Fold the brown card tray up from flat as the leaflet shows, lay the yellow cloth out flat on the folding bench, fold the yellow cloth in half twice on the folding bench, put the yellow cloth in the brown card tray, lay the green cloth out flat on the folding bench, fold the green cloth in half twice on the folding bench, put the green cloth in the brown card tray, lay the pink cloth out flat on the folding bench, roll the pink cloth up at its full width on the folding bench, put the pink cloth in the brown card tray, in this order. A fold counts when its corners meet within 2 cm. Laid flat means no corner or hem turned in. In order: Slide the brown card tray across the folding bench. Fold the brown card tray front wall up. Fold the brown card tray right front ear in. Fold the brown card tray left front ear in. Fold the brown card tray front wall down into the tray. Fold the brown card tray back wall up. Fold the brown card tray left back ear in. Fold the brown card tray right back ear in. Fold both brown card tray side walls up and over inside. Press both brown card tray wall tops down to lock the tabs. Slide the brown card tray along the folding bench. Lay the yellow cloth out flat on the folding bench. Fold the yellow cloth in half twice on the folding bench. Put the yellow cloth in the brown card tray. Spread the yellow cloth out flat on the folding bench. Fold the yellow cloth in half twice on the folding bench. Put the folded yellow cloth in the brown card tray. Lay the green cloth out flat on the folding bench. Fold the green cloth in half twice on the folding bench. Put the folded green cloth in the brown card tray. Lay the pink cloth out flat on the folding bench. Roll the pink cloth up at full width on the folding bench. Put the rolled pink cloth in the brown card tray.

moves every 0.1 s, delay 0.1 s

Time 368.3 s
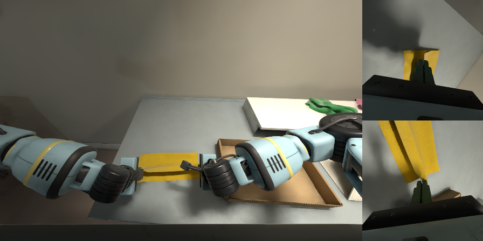C546 R520633309491586550503450586002e597563296 L456634307500586551501449586002e388552288 E500546

R500512494 L499511494502500501500
R500510495502500500500 L499510494
R501508496 L500508496
hold
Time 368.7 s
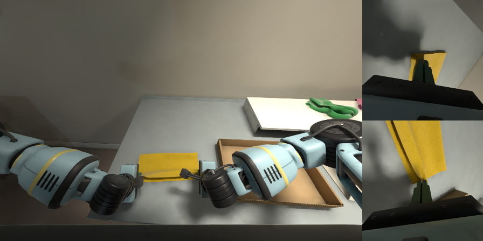C546 R520638306491584553503447585002e596567295 L456638303500585553501447585002e389557288 E500546

hold
L499500500
hold
R501500501
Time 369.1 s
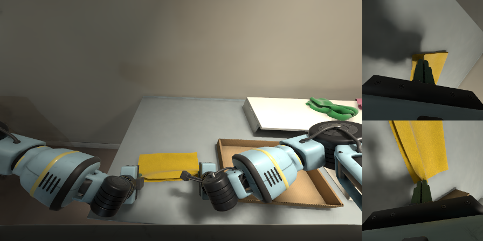C546 R520639306491584553503447585002e596568295 L456639303500585553501447585002e389558288 E500546

hold
hold
R501501499 L500501499
R501501497 L500501498
R501501495 L499501497
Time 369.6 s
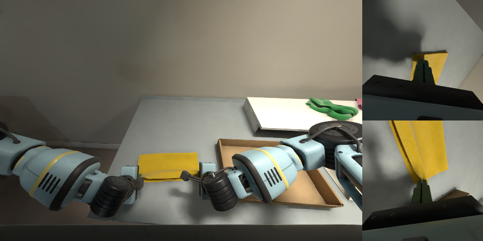C546 R520639306491584553503447585002e596568295 L456639302500585553501447585002e389558288 E500546

R500501496500501499515 L499501497500500500514
R500501498500501499507 L499501498500500500507
R499500499 L499500500
hold
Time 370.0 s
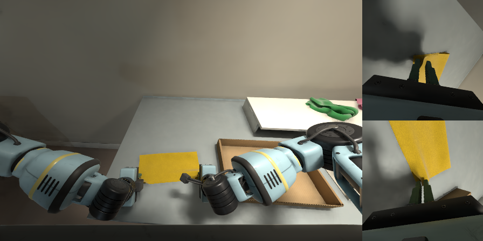C546 R521640304492584553503447585007e595569295 L456639301501585553501447585011e389559288 E500546

hold
hold
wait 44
R500499500500500500507 L500500500500500500507
L500499500
